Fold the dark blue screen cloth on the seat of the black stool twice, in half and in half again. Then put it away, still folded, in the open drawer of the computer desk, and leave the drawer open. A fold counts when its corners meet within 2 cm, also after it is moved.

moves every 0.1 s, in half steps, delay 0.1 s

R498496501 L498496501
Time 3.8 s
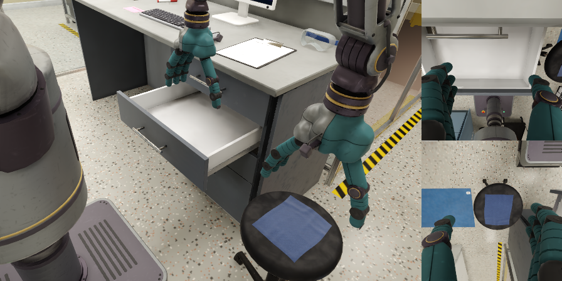C536 R568622377499600500433500574202t500381732i537616735m500616735r463616735e511442352 L490620500500600500567500426201t500620732i537383734m500383734r463383734e431441473

R496502501500490500500t500506500i500494500m500494500r500494500 L481494505
R498512505500476500500t500511500i500489500m500489500r500489500 L455490512
R499520509500466500500t500511500i500489500m500489500r500489500 L426486520
R498526513500462500500t500509499i500489499m500489499r500489499 L406480528
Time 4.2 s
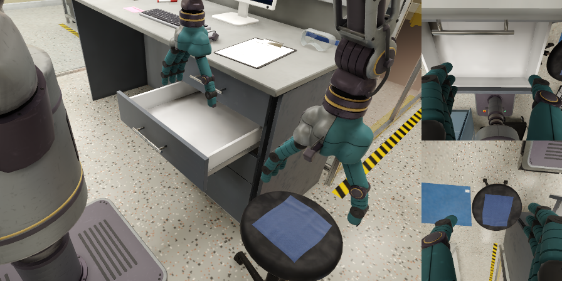C536 R569625378499600500422499563186t500391732i537606735m500605735r463605735e513445352 L482619502500600500567500426201t500620732i537383735m500383735r463383735e427437474

R498530513501464497500t500507499i500489499m500489499r500489499 L396478529
R499532515501464497500t500506500i500489500m500489500r500489500 L394478530
R499532515502464499500t500507500i500488500m500488500r500488500 L394480530
R498534513500464500500t500508500i500487500m500487500r500487500 L395482532
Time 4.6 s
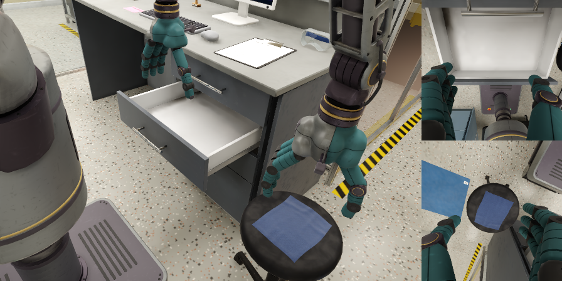C536 R569632381499600499409499541167t500398732i537593734m500593735r463593735e516450351 L463615507501600500567500426201t500620732i537383734m500383734r463383734e417431479

R500532513501464497500t500508500i500488500m500488500r500488500 L395482534
R499532515501464497500t500509499i500488500m500488500r500488500 L398482535
R498530513502464499500t500509499i500488500m500488500r500488500 L397484537e440484534
R498532513502466499500t500510500i500488500m500488500r500488500 L397488537
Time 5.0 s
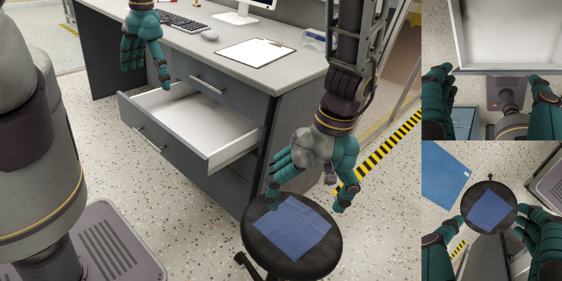C536 R569640384498600499401498515141t500408732i537577734m500577734r463577734e520457351 L441612515501600500567499426201t500620732i537383734m500383734r463383734e403424484

R501532515501466497500t500511500i500488500m500488500r500488500 L397490539
R498532513501464497500t500512500i500488500m500488500r500488500 L398490541
R498532513502464499500t500512500i500488500m500488500r500488500 L399490543
R500532513502464499500t500512500i500488500m500488500r500488500 L399490543
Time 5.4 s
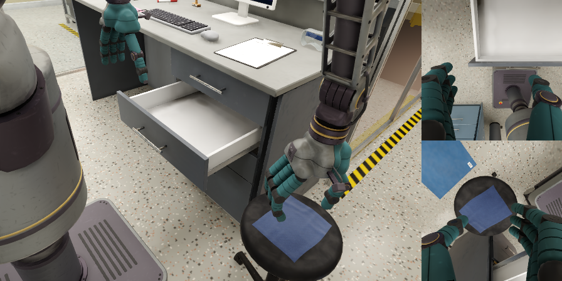C536 R569649387498600499401498484110t500422732i537561734m500561734r463561734e524466351 L417610524501600500567500426201t500620732i537383734m500383734r463383734e384420493

R499532515501464497500t500511500i500488500m500488500r500488500 L398492541
R499532515501464497500t500512500i500488500m500488500r500488500 L399492543
R498530513501464497500t500512500i500488500m500488500r500488500 L399492543
R500528511502464499500t500512500i500488500m500488500r500488500 L398490541
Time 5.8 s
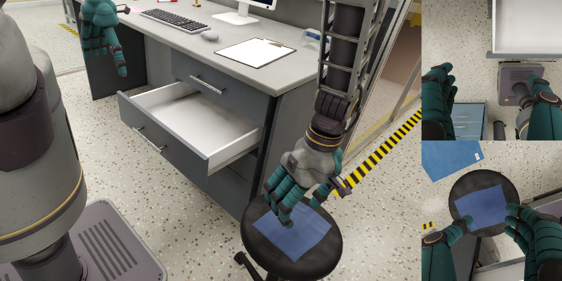C536 R570656390498600499410498457081t500436732i537546735m500546735r463546735e527474351 L396608533501600500567499426201t500620732i537383735m500383734r463383734e368419497

R498522511502464499500t500512500i500488500m500488500r500488500 L404490539
R500518506501466497500t500512500i500495500m500495500r500495500e510534486 L411492536
R499510504501474497500t500512500i500495500m500495500r500495500e507526483 L422494532
Rt500512500i500497500m500497500r500497500 L435494526
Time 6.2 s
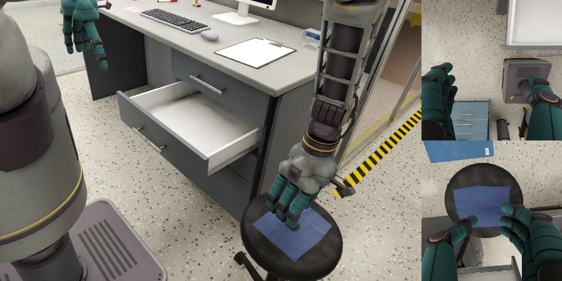C536 R570661392499600499423498436057t500450732i537536734m500536734r463536734e529480348 L377607541501600500567499426201t500620732i537383735m500383734r463383734e355418499

Rt500512500i500497500m500497500r500497500 L457494518
Rt500501500i500499500m500499500r500499500
Rt500507498i500495499m500495499r500495499
Rt500503500i500499500m500499500r500499500 L501498497
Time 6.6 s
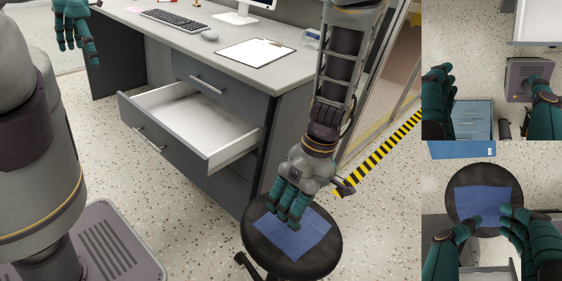C536 R570661392499600499424499435046t500458732i537532734m500532734r463532734e529480348 L371607543500600500567500426201t500620732i537383734m500383734r463383734e351418499

Rt500505500
R498496501t500503501
Rt500506498i500498499m500497499r500497499
R496494501t500501500i500501500m500501500r500501500 L497496499
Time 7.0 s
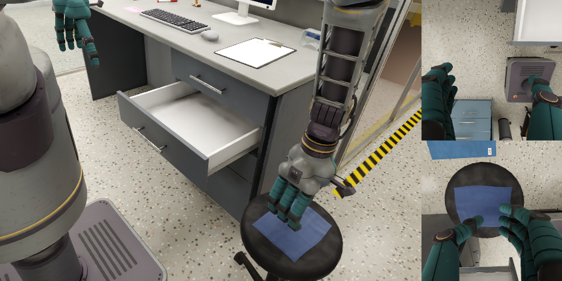C536 R570661392499600499424499436040t500463732i537532734m500532734r463532734e529480348 L371607543500600500567500426201t500620732i537383734m500383734r463383734e352418499

Rt500501500
R497494499t500499501
hold
hold
R498520501
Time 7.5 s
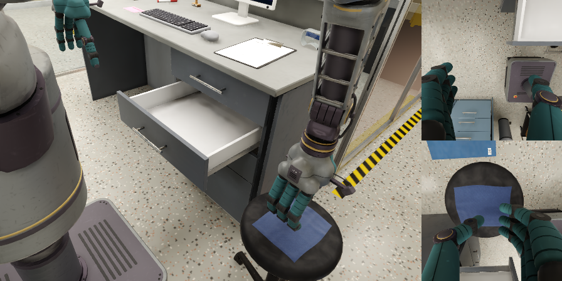C536 R570661392499600499423499436040t500464732i537532734m500532734r463532734e529479348 L371606543500600500567500426201t500620732i537383734m500383734r463383734e352418499

R496544501
R494562502
R494564502500498500500
R494556502
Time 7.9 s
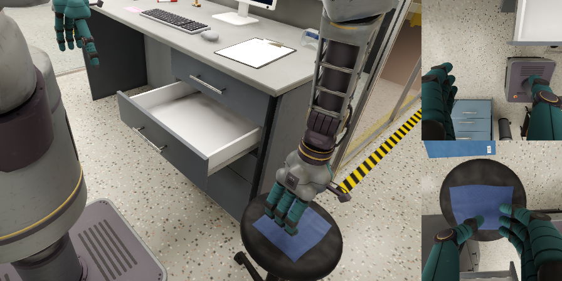C536 R569671393498600499424498436040t500464732i537532734m500532734r463532734e531490351 L371606543500600500567500426201t500620732i537383734m500383734r463383734e352418499

R497546499
R498530501
R498518501
R495510498
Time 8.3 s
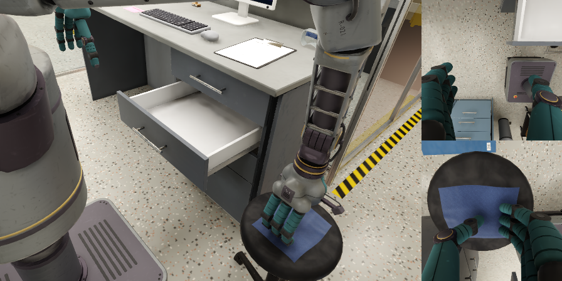C536 R569680393499600499424499435038t500466731i537532734m500532734r463532734e532496352 L371606543500600500567500426201t500620732i537383734m500383734r463383734e352418499

hold
Ri500501501
Rm500501501r500501501
R494508496t500497502
R485508488
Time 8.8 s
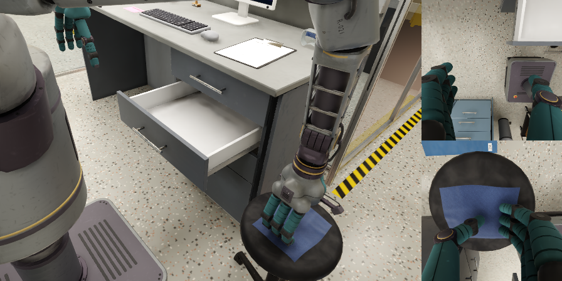C536 R569680393499600499424499435038t500466731i537532734m500532734r463532734e532495352 L371606543500600500567500426201t500620732i537383734m500383734r463383734e352418499

R474508480500502500500
R462508471500504500500i500502501 L499496498
R454508466499504503500t500498501
R453508464499504503500m500502501r500502501
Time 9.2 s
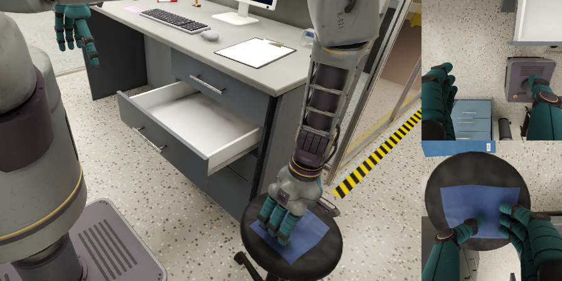C536 R564679389500600500423500437039t500464732i537532734m500532734r463532734e532491352 L371606543500600500567500426201t500620732i537383734m500383734r463383734e352418499

R454506466499504503500
R459506470499504503500m500503501
R466504476497504503500
R477490485
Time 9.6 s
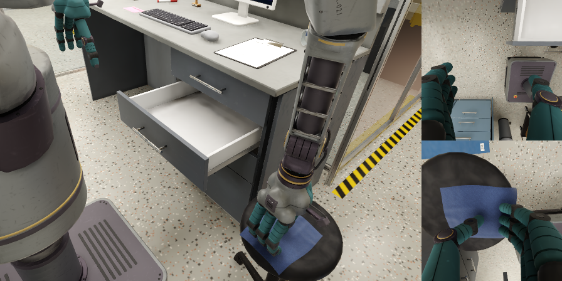C536 R556679383500600500421500439039t500464732i537532735m500532735r463532735e531487354 L371606543500600500567500426201t500620732i537383734m500383734r463383734e352418499

R489476493i500502500r500502500
R495476493501500497500m500500499r500501500
R488486491505500496500t500501499i500499499m500499499r500499499
R481496490504500494500
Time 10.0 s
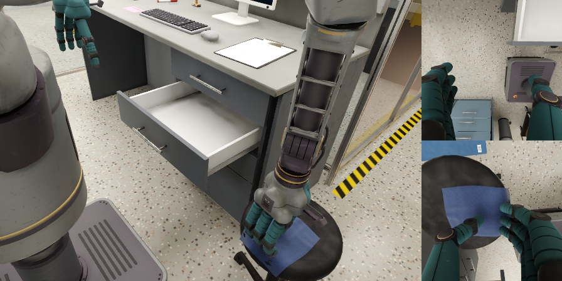C536 R555676381500600500420500439042t500463733i537534735m500534735r463534735e530483354 L371606543500600500567500426201t500620732i537383734m500383734r463383734e352418499

R483498489504500494500i500499500
R483496493504500494500
R478502491504500494500
R480500490504498494500e481502624
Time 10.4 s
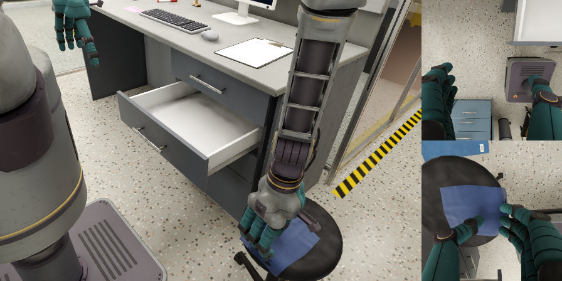C536 R551676379505600505420507440040t500464732i537533735m500533734r463533734e528479368 L371606543500600500567500426201t500620732i537383734m500383734r463383734e352418499

R479496489504500494500e473512642
R473496484509500488500e467528644
R470502475510500481500
R469506469511500477500
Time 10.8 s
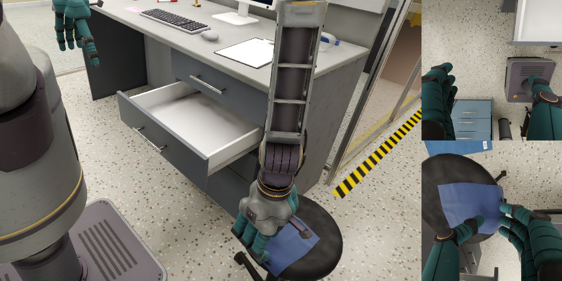C536 R547676377510599511421515440040t500464732i537533735m500533734r463533734e524482389 L371606543500600500567500426201t500620732i537383734m500383734r463383734e352418499

R463512469514500474500 L499496498
R461518467519500470500e502608540
R466520472521502469500e497636539
R478520480523502468500e494646530 Le504502505
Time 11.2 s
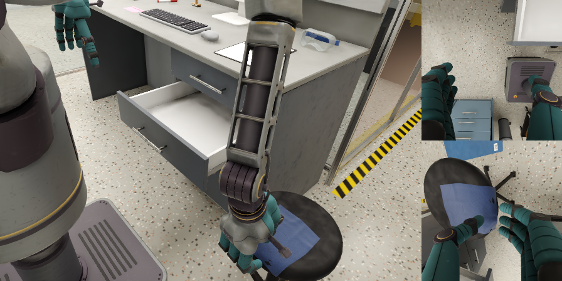C536 R541678372528593522426536443040t500464732i537533735m500533734r463533734e522497402 L371606543500600500567500426201t500620732i537383734m500383734r463383734e352418499

R488524491523500468500e492648513
R494526494523500468500e490646497 L499498498
R497532499523500468500e486644486
R499534503524502468500e479646478
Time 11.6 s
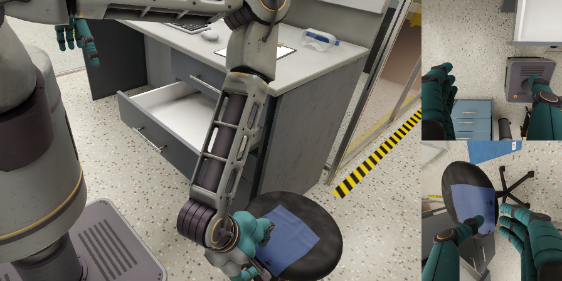C536 R540683370549578538438562452040t500464732i537533735m500533734r463533734e520534405 L371606543500600500567500426201t500620732i537383734m500383734r463383734e352418499

R499536503524502468500e467650478
R499534503521502471500e468630471
R498522501515502482500e482576475
R497508499
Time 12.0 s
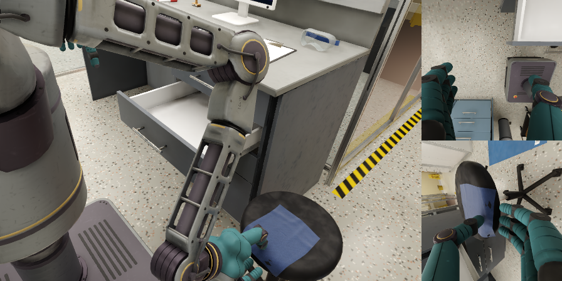C536 R541688371563559549453580463041t500464732i537533735m500533734r463533734e514558400 L371606543500600500567500426201t500620732i537383734m500383734r463383734e352418499

hold
Rt500502500
hold
hold
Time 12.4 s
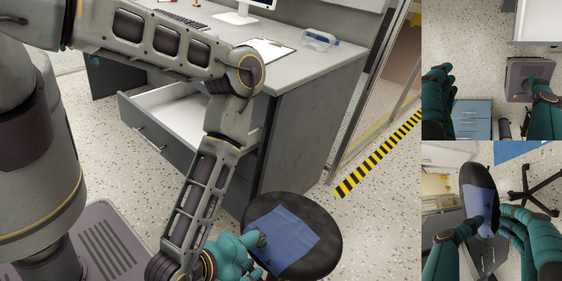C536 R541689371565558550454582465042t500463732i537533735m500533734r463533734e514559399 L371606543500600500567500426201t500620732i537383734m500383734r463383734e352418499

hold
R497502499t500504500i500496500m500497500r500497500
R497500499t500501500i500495500m500495500r500496500
R495500498497500503500i500495500r500496500
R496500499496500506500i500495500m500495500r500496500
R497498499496500506500i500495500m500495500r500496500
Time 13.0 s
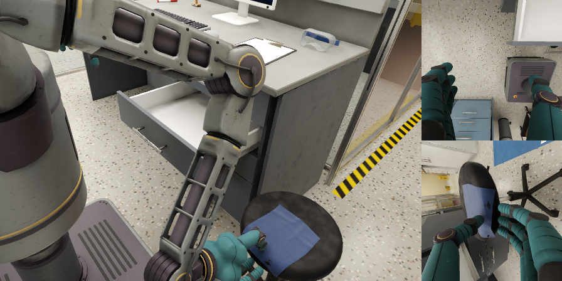C536 R541689371564558549454581464037t500463732i537528735m500529734r463529734e514558400 L371606543500600500567500426201t500620732i537383734m500383734r463383734e352418499

R497498497495500508500i500495500r500496500
R497496497495500508500i500495500m500495500r500496500
R497496497495500508500i500495500m500495500r500496500
R497496499493500509500i500495500m500495500r500496500
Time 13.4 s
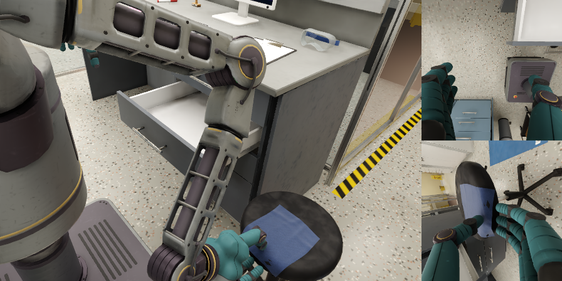C536 R540688371561564547450577461032t500463732i537522735m500523734r463524734e514553403 L371606543500600500567500426201t500620732i537383734m500383734r463383734e352418499

R497496499493500509500i500495500m500495500r500496500
R497496499491500512500i500495500m500495500r500496500
R499496496491500512500i500495500m500495500r500496500
R499496498491500512500i500495500m500495500r500496500
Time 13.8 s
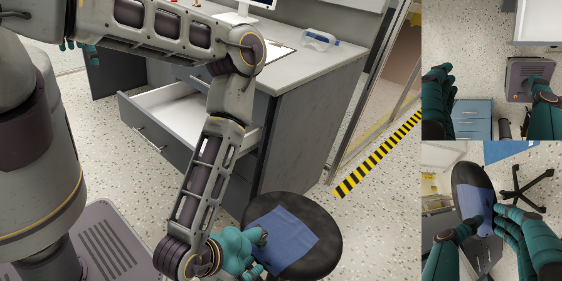C536 R540687370557570544445572457027t500462733i537516735m500517734r463519734e514548408 L371606543500600500567500426201t500620732i537383734m500383734r463383734e352418499

R497496499491500512500i500494500m500495500r500496500
R497496497490502512500i500494500m500495500r500496500
R497496499490500512500i500494500m500495500r500496500
R500494500491500512500t500502499i500495500m500495500r500496500
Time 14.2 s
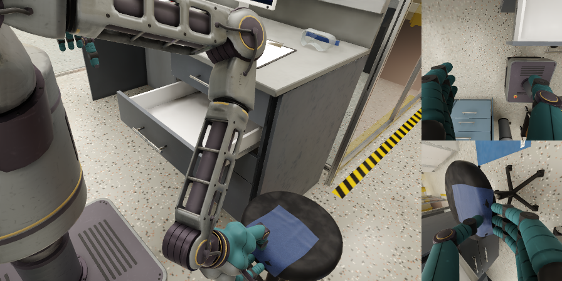C536 R539687370551576539439565453021t500462733i537509735m500511735r463514734e513541413 L371606543500600500567500426201t500620732i537383734m500383734r463383734e352418499

R500492500491500512500m500495500r500496500
R500492500493500509500m500496500r500496500
R500492500494500506500r500495500
R502494499r500495500
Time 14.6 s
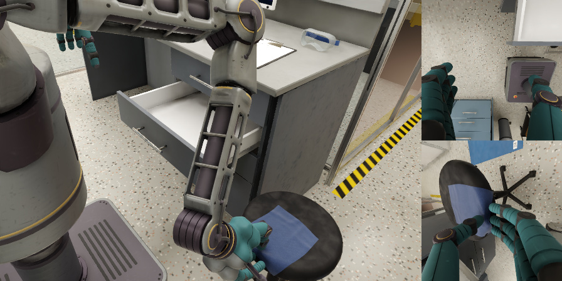C536 R539686370546582535435558450014t500463732i537505735m500506735r463510734e512535417 L371606543500600500567500426201t500620732i537383734m500383734r463383734e352418499

R503494501499500503500r500501500
R503494501499500503500t500504499i500498499m500498499r500500499
R501492502499500503500t500508498i500496498m500496498r500499499
R497492499t500509498i500495498m500495498r500497499
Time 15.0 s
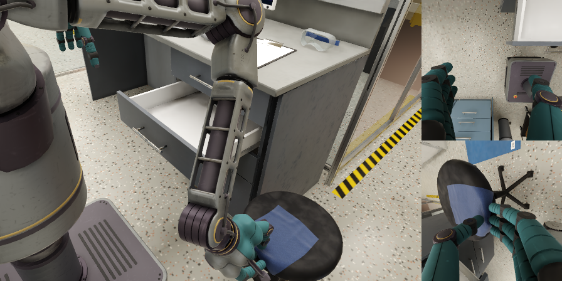C536 R540685370544583534434556449011t500465731i537504734m500504734r463508734e512533418 L371606543500600500567500426201t500620732i537383734m500383734r463383734e352418499

R497490497r500497499
Rt500504499r500497499
Rt500503500
Rr500498500
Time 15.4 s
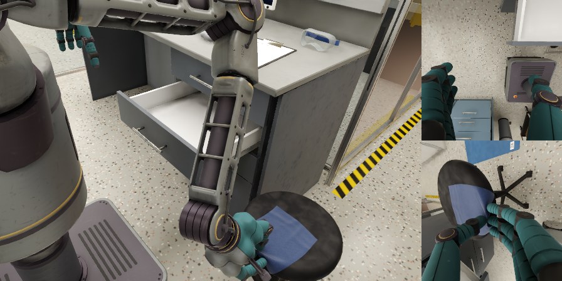C536 R539684370544583534434555449000t500472730i537500733m500501733r463504733e512532418 L371606543500600500567500426201t500620732i537383734m500383734r463383734e352418499

hold
Rt500503499r500498500
hold
R499498496
R499500496
hold
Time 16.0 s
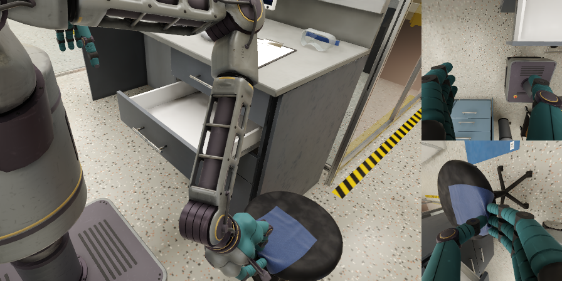C536 R539684370544583534434555449000t500473730i537500733m500501733r463502733e512533418 L371606543500600500567500426201t500620732i537383734m500383734r463383734e352418499

hold
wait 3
R511468507495500508500
R521440516488500515500e487398541
R530428523483500519500
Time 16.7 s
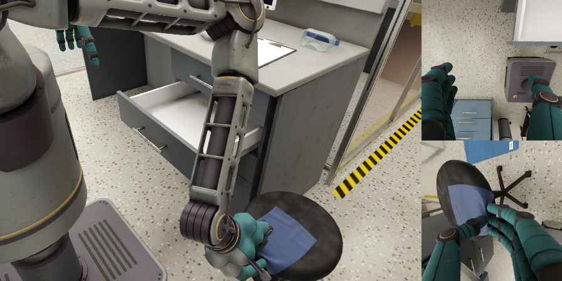C536 R540682370542584533433554449000t500473730i537500733m500501733r463502733e512530419 L371606543500600500567500426201t500620732i537383734m500383734r463383734e352418499

R533436526484500521500
R538442529486500520500
R541446530486500520500
R543454531485500518500
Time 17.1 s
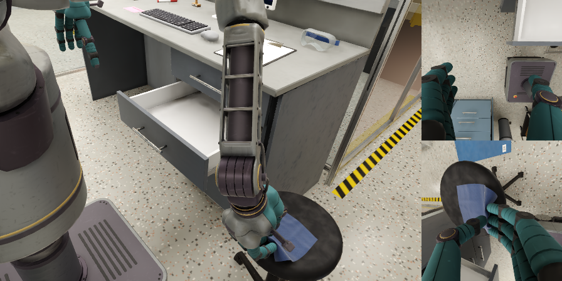C536 R547668376528593523426536444000t500473730i537500733m500502733r463502733e507500427 L371607543500600500567500426201t500620732i537383734m500383734r463383734e352418500

R546460534483500519500
R549470535485500518500e484444504
R548478534486500516500e491464499
R530488519491498510500
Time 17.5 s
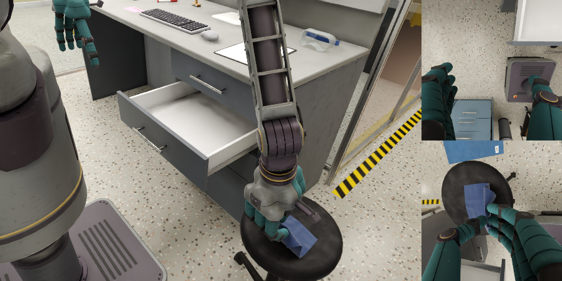C536 R556662383515598512422519441000t500473730i537500733m500502733r463502733e504487428 L371607543500600500567500426201t500620732i537383734m500383734r463383734e352418499

hold
hold
hold
hold
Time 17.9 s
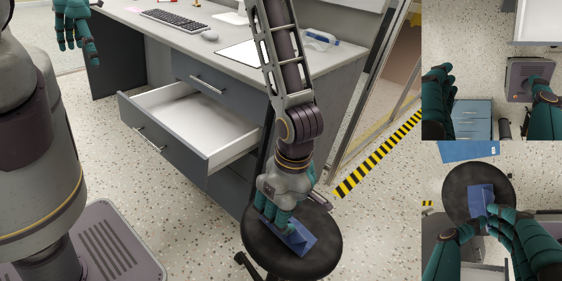C536 R559661385512599509422515440000t500473730i537500733m500502733r463502733e503486428 L371606543500600500567500426201t500620732i537383734m500383734r463383734e352418499

hold
hold
hold
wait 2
R517500513495500508500
